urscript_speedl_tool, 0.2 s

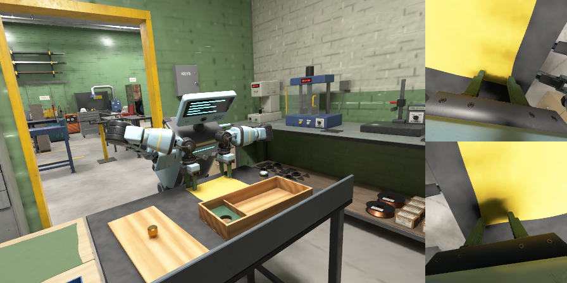R -138 444 1054, -1 100 0, 61 1 -80, 50. L 39 445 1186, 0 100 0, -60 0 80, 50. Base. Camera 463, -2 21 98, 100 8 0

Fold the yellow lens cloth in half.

speedl(in_tool([0.001, -0.001, 0.044, 0.00, 0.00, 0.00]), a=5) # right
rq_move(140) # right
speedl(in_tool([-0.001, 0.000, 0.043, 0.00, 0.00, 0.00]), a=5) # left
rq_move(139) # left
set_base([0.000, 0.000, 0.00])
